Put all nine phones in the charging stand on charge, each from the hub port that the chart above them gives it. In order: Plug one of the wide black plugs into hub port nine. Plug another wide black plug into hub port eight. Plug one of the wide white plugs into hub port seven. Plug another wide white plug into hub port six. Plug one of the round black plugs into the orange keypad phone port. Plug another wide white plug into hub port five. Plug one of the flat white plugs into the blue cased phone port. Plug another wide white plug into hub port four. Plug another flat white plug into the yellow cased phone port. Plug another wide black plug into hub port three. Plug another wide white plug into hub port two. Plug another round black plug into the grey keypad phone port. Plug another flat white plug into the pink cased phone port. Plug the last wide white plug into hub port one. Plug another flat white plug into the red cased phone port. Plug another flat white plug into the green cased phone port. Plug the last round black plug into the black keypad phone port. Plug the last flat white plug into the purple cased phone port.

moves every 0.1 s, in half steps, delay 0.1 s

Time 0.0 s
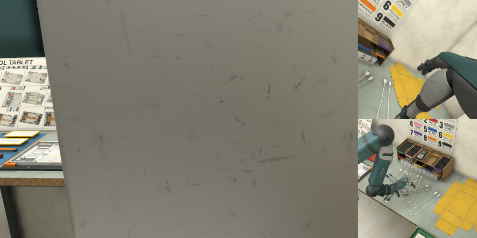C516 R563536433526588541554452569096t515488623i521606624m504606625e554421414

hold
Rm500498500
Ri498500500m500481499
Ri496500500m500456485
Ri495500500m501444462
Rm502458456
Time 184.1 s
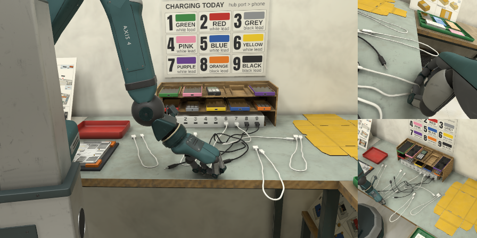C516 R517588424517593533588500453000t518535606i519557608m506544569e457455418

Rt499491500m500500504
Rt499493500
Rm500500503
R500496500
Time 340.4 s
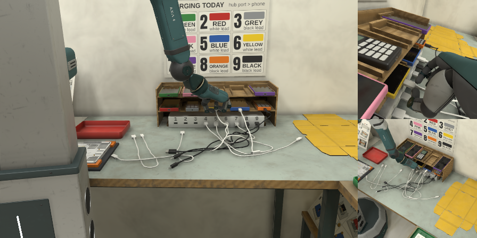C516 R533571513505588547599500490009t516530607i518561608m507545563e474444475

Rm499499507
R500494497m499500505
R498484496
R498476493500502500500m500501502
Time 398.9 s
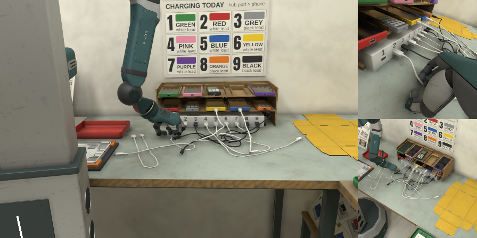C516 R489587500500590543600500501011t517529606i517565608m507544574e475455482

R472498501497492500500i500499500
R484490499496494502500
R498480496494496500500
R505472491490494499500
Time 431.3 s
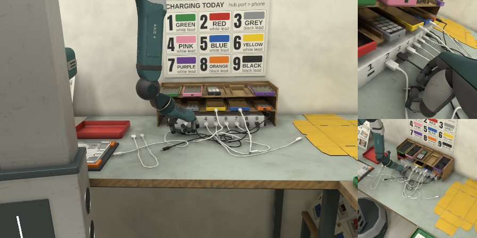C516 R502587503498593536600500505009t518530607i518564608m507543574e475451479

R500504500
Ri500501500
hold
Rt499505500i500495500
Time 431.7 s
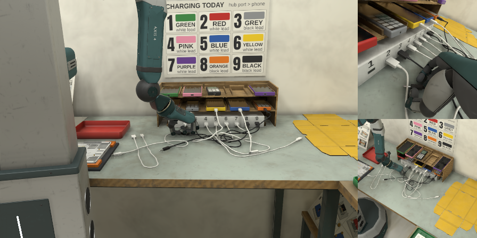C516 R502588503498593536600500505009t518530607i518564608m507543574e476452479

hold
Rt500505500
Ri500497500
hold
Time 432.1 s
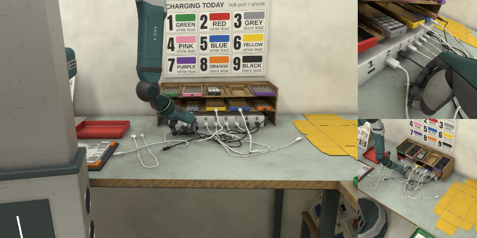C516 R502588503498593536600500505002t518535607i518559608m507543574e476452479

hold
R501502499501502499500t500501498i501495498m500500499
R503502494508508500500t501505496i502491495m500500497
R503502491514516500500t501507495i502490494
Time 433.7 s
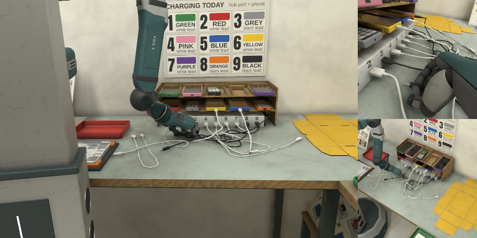C516 R504588499510584554599500483000t518535606i519555608m507544570e479458477

Rt501513494i502488493m500500497
Rt501515492i502486491
Rt501514493i501487492m500500497
Rt501514492i501486491m500500497
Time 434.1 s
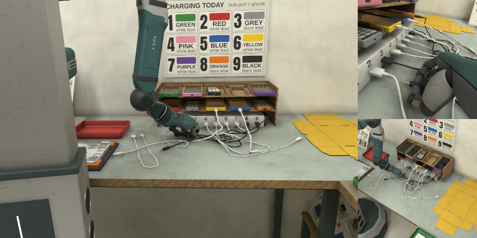C516 R504588499509584554599500483000t518536606i521555608m507544567e479458477

Rt502516490i502484489
Rt502518489i503483488m500501498
Rt502520488i504481487
Rm500501499
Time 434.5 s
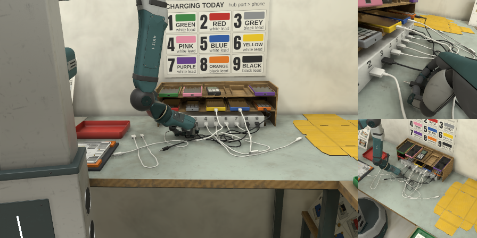C516 R505588500510584554599499483000t518536606i519555608m507544564e479458477

R500498500i504481486
R504480501
R509460503t502518489i504482487m500500499
R513452510t502514491i503486490
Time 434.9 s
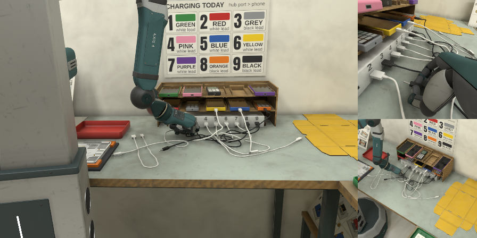C516 R505585500509584553599500483000t518536606i519555609m507545563e478457477

R518452519500498500500t501510494i502489493m500501498
R522454532499494501500t501509495i502490494m500500499
R522460540497492500500
R518470545497492500500m500500501
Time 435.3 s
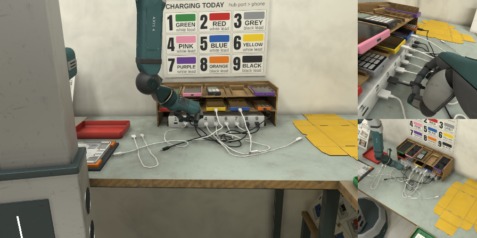C516 R509575505508584553599500486000t518536606i519555609m507546562e474446476

R511480544500492500500
R507490528
R502498510500498500500
hold
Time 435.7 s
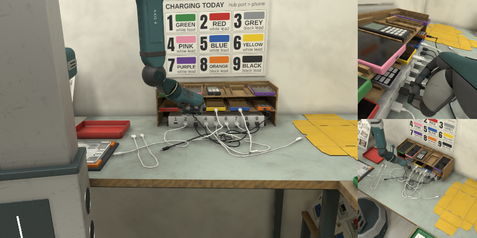C516 R512572512506585553600500490000t518536606i519555608m507546562e471442478

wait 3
R499500499
R497500500
hold
hold
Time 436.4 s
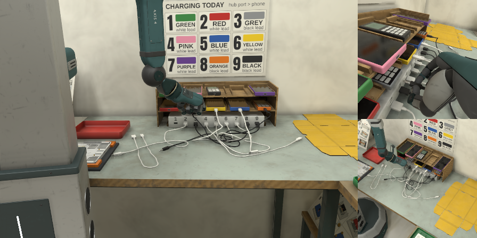C516 R511572512505585553600500490000t518536606i519555608m507546562e471442479

hold
R500500506497502509500
R502502510498504514500
R502500510498502511500t501510494i502489493
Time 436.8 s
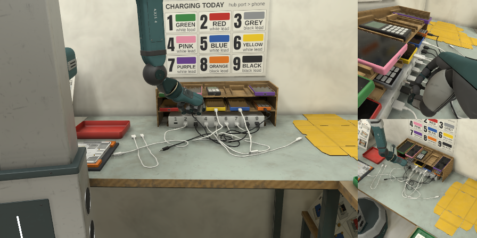C516 R511572512502585552599504490000t518536606i519555608m507546562e470441479

R500498508t501509495i502490494
R500498506
hold
hold
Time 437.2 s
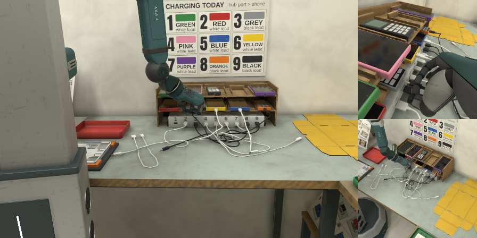C516 R511572514499586552599507489000t518536606i520555609m507546562e469440479

hold
hold
R500502500
R501502501
R502500504
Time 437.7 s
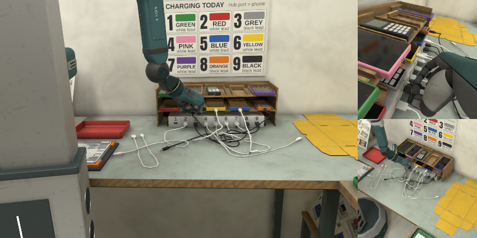C516 R511572514499586552599507489000t518536606i520555609m507546562e470440479

R499498507500498500500
R499498507
R499498504
Rt501511494i501489493
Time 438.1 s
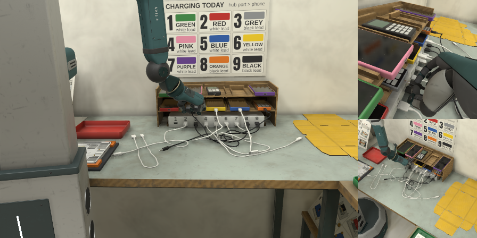C516 R511572515499586552599507490000t518536606i520555609m507546562e469440480

R499498501t501513493i502487491
Rt502515491i502485489
Rt502517490i502483488
Rt502513493i503486491
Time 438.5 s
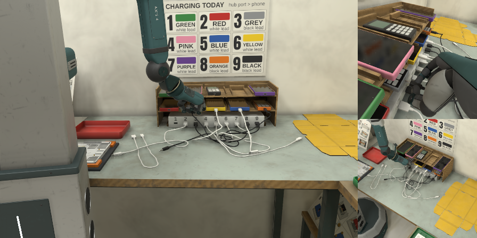C516 R511572515499586552599507490000t518536606i519555608m507546562e469440480

Rt501509495i502490494m500500499
R500500506
R500500508501498499500
R502498510t501511494i501488492m500499501
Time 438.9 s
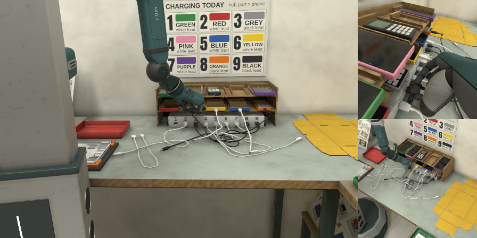C516 R511572516499585552599507490000t518536606i520555609m507546562e469440480

R500498511t502513493i502486491
R502498513500498500500t503515492i502485489
R502500513t504517490i502483487
R502500510499498499500t504519489i504482486
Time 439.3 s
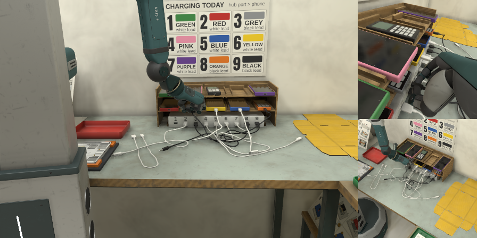C516 R511572517499585552599507491000t516536606i519555609m507545563e469440481

R502500513t505519488i505481485
R502500516500498500500
R502500516
R503500514499498499500
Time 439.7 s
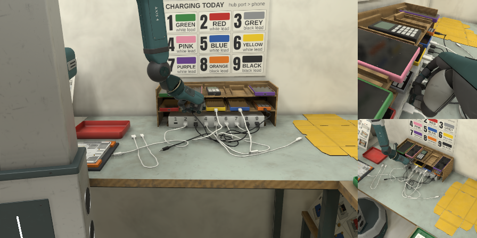C516 R511572518498585552599507492000t516537605i519555608m507545563e469441481

hold
R503500503
R501498499
R501498499
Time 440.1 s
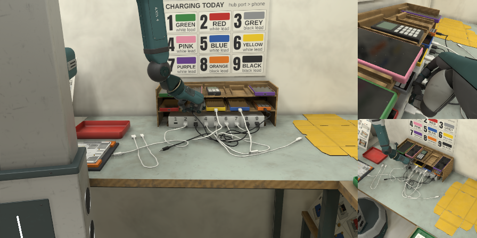C516 R511572519498585552599507493000t517537605i519555608m507545563e468441482

R501500499
Rt503519489i504482487
Rt503517490i504483488
Rt502513492i503486491m500501499
Rt501509495i502490494
R500498500t501508496i502491495
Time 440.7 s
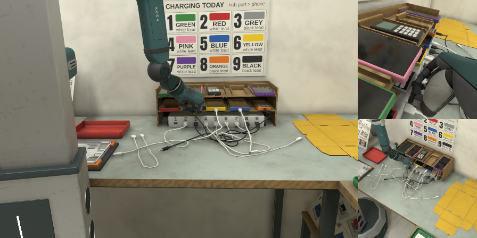C516 R511572519498586552600507493000t517537605i519555608m507545563e469441481

hold
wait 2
Rt501507496i501492495
Rt500503499i500497499
Rt500499500i500501500
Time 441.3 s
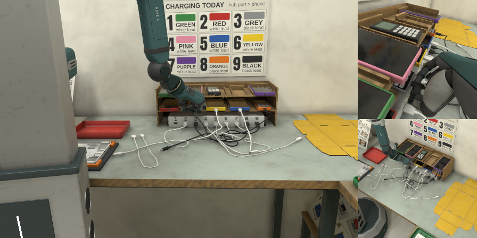C516 R511572519498586552599507493000t517537605i520555609m507546562e469440481

Rt500496501i500503500
Rt500495501i500505499
Rt500492501i498511499m500499505
Rt500495500i498508499m500498507
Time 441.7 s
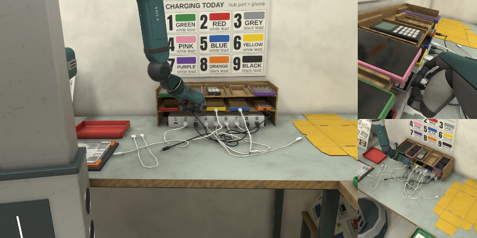C516 R511572519498586552600507493004t517533606i520558609m507546562e469440481

Rt501498500m499500507
R500498500i499500500m499500506
R500488497500502500500t500501500i499499500m500500505
R500478494m500499504
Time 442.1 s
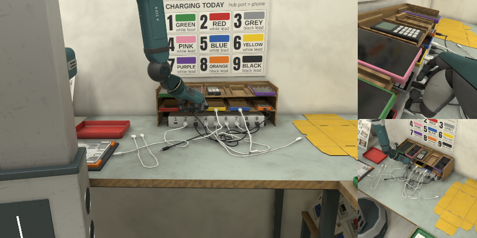C516 R511572519498586552600507493012t518528606i518566608m506545570e468440481

R498472490500500497500m500499503
R504470487500500494500
R526476481500504494500
R551482472500508494500
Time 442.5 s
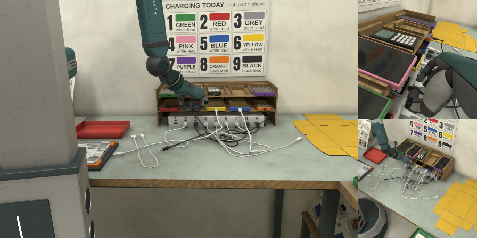C516 R512566517500585552600505492010t517529606i518565608m506543574e467436479

R574484462498512496500
R588484456498514496500
R593488450498516496500
R596492448500516497500
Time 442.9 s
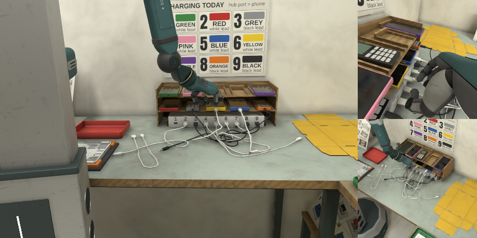C516 R526562510507586551599501484010t517529606i518565608m506543574e470435472

R597496449500516497500
R597498449499514499500
R596498448499514499500
R597500446500514500500
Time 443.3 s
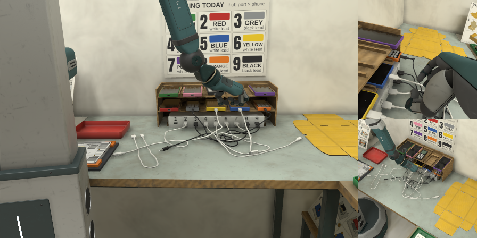C516 R545562500513585550597500474010t517529606i518565608m506543574e475439465

R596506448500514500500
R595514449500512500500
R589530452500510497500
R582546454500510497500
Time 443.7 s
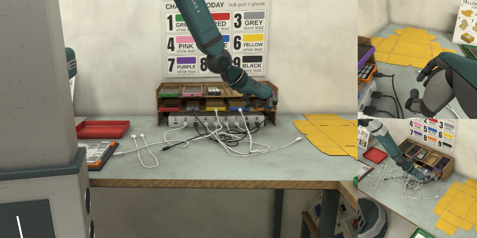C516 R568563489518586548593501464010t517529606i518565608m506543574e481447459

R574554457500510500500
R565556463500508500500
R551546469500506497500
R538534478500504497500
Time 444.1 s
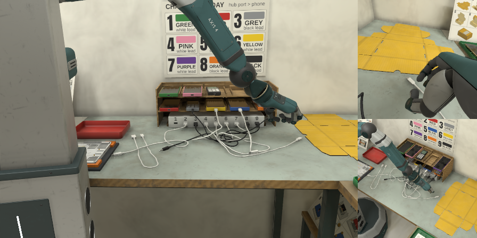C516 R585574480521586547591501458010t517529606i518565608m506543574e487465455

R519518488
R505506494
hold
hold
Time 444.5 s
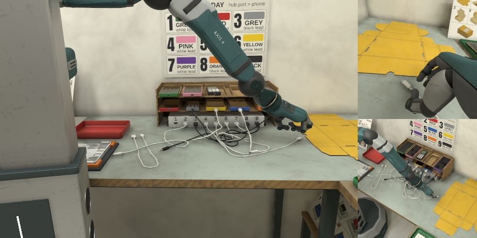C516 R590578477523586546590500456010t517529606i518565608m506543574e489473454

R514510508
R529522516500498500500
R532532522
R529534519500498500500
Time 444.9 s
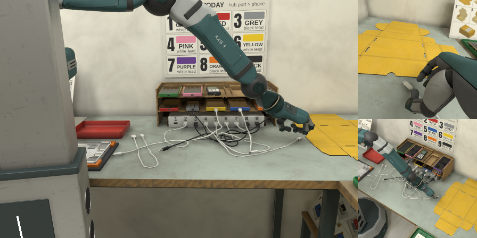C516 R592580478522586547590500456010t517529606i518565608m506543574e489478454

R517534511
R506528503
R500516500
hold
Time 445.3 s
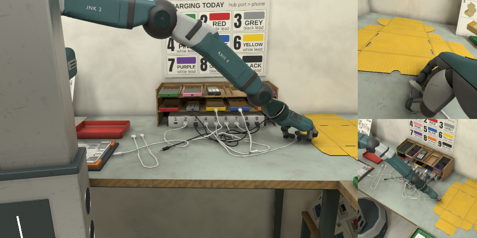C516 R597588482521586547591501458010t517529606i518565608m506543574e488491455

hold
R501502501t500504500i500495500
hold
Rt500504500i500495500
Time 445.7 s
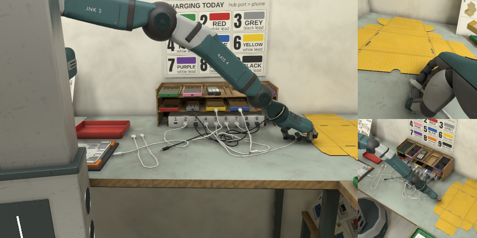C516 R597588482522586547591500458009t517530606i518564608m506543574e488492455

Ri501495500
Rt500502500i501495500
Rt500498500i500499500
Rt501505497i501494496m500500499
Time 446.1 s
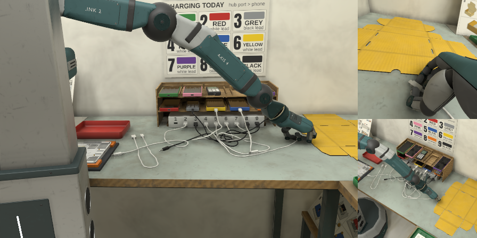C516 R597588482522586547591500458003t518533606i518559608m506543574e488492455

Rt502513492i503488491m500500497
Rt502519489i503483488
Rt501513493i500487492m500500497
Rt502511495i496490495m500500497
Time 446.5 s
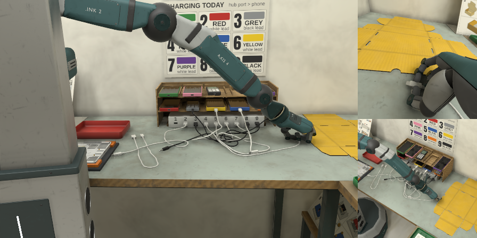C516 R597588482522586547591500458001t518535605i525557607m506543572e488493455

Rt502507497i498492496m500500497
Rm500500497
Rm500500497
hold
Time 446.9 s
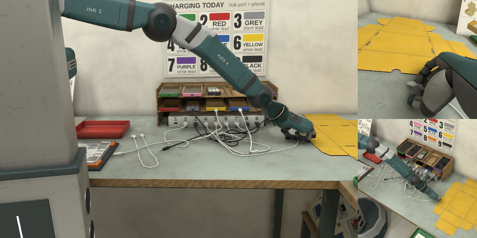C516 R597588482522586547591500458001t518535606i519558608m506543568e488493455

Rm500500497
R499498501
R494480497
R490458493m500501498
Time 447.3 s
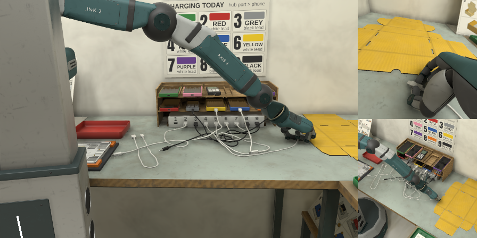C516 R597588482522586547591500458001t518535606i519558608m506543565e488492455

R481444488
R474438487500502500500
R467438485t502510495i502490494m500501499
R460438484500502500500t502512494i502488493
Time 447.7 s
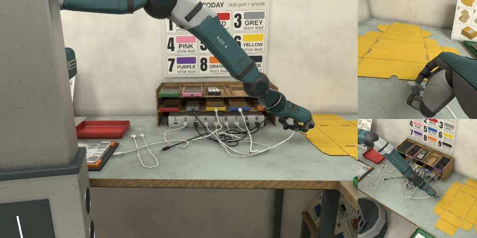C516 R593577479523585547590500457002t518535606i519558608m506544563e489476454

R454436484503502500500t502514493i503486492
R449432485503502500500t502516491i503484490
R439434486501502501500t502517490i504483489
R428436489501502501500t502519489i504482488
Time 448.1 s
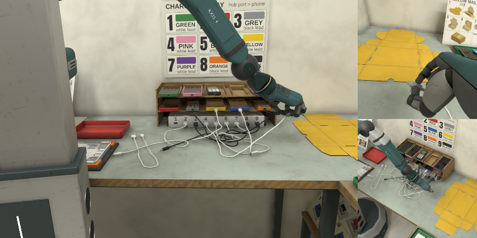C516 R583563476525585547589499455002t518535606i518557608m506545562e485455453

R416442493t502520488i504481487
R409448497503500500500
R404456506503498500500
R400466516501496501500
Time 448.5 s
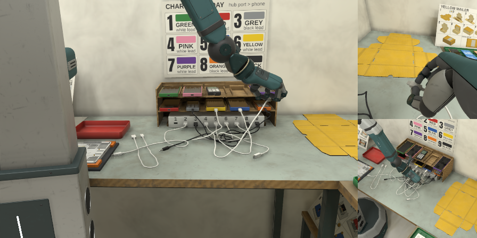C516 R566551473526584548589499454002t518535606i519557608m506545562e477436452

R400478527501492501500
R402488537501490501500
R405498548501488501500
R408506557500484500500
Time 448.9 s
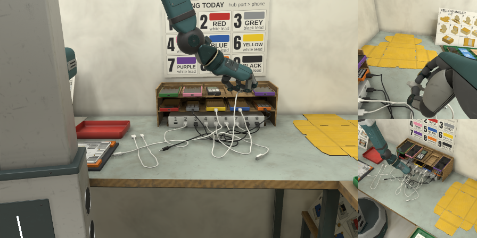C516 R545545478524583550591499458002t518535606i519557608m506545562e468424454

R411514565500482500500
R414522568500482503500
R420526570500480503500
R429528573500480500500
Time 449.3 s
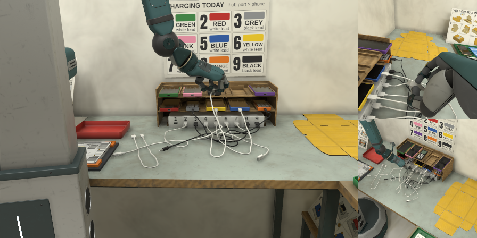C516 R526548490517583552595500469002t518535606i519557608m506545562e464422461

R440534575500480500500
R454538575501480501500
R472530567501484501500t503518490i504482488
R485518554500488500500t503520488i504481486
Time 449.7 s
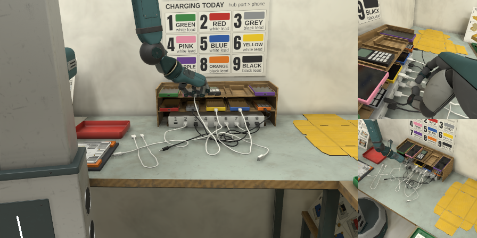C516 R513555506509584554599500484002t518535606i519557608m506545562e464426471

R494508533t503519489i504482487
Rt502515492i503485491m500500499
Rt502511494i503489493
R499498501500500500500t501509495i502490494
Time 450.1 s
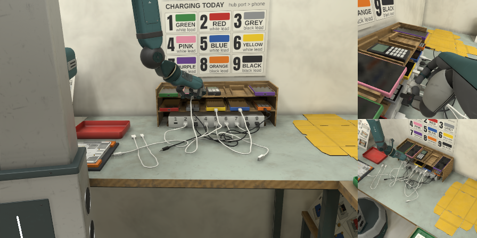C516 R511557513506583555599500490002t518535606i518557608m506545562e464429475

hold
Rm500500501
hold
R499500501
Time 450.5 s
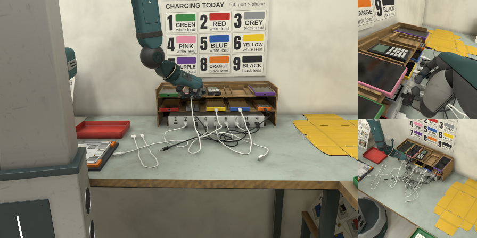C516 R511557513506583555599500490002t518534606i519557608m506545562e464429475

hold
hold
hold
R502498504494496500500
